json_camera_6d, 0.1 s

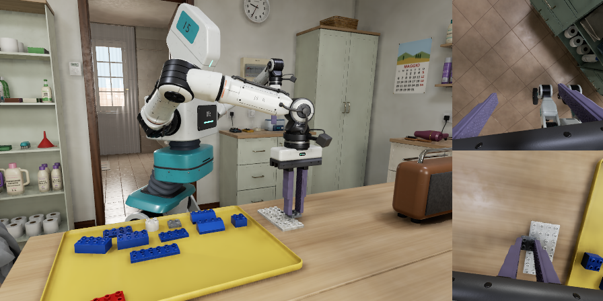R 179 154 731, 0 98 18, -92 7 -38, 25. L 232 -146 1339, -1 98 18, -17 17 -97, 128. Base. Camera 315, 1 -98 -18
{"right": {"position": [0.179, 0.154, 0.731], "rotation": [0.389, 0.166, -0.906, -0.921, 0.067, -0.383], "gripper": 0.025}, "left": {"position": [0.232, -0.146, 1.339], "rotation": [0.986, 0.036, -0.162, -0.166, 0.172, -0.971], "gripper": 0.128}, "base": [0.000, 0.000, 0.000]}

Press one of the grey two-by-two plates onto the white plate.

{"right": {"position": [0.178, 0.155, 0.731], "rotation": [0.389, 0.166, -0.906, -0.921, 0.067, -0.383], "gripper": 0.017}, "left": {"position": [0.232, -0.146, 1.339], "rotation": [0.986, 0.036, -0.162, -0.166, 0.172, -0.971], "gripper": 0.128}, "base": [0.000, 0.000, 0.000]}
